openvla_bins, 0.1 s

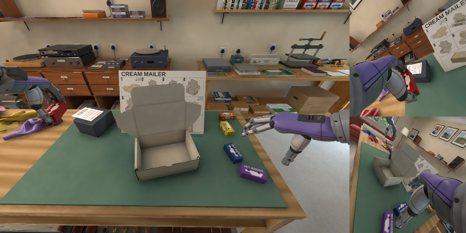R 247 81 365, -19 66 73, -72 -60 36, 96, tips 15 -12 123, 21 106 124, 4 106 125, -12 107 122. L -373 -19 410, -1 74 67, 20 66 -72, 69, tips 15 -8 125, 21 -91 125, 4 -92 125, -12 -86 122. Base. Head 0 38. Camera 1293, 0 -79 -62

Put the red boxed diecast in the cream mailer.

128 128 128 128 128 128 255 128 128 128 128 128 128 128 128 128 128 128 128 151 129 124 128 128 128 143 127 132 130 128 124 129 128 125 129 128 128 128 128 128 128 128 128
